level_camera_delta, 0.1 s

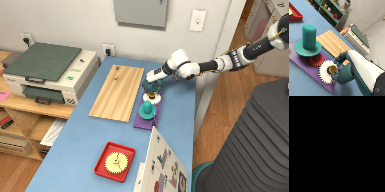R 55 712 737, -4 100 1, -100 -4 5, 30, tips 15 25 124, 24 70 126, 5 69 125, -10 43 56, -22 42 51. Base. Camera 783, 1 71 70, 100 -2 0

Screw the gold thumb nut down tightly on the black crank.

R500499500498451500501t500499500i500500500m501501500r500499504l500498504 B500500500
